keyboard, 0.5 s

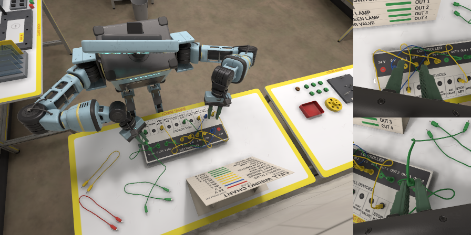R -98 855 313, 47 83 -30, -65 9 -76, 12. L 228 774 420, -2 90 -43, -100 0 4, 28. Base. Camera 1056, 6 88 46, 100 -7 0

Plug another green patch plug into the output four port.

R> d6 f29 w12 k5 q16 l2 x12
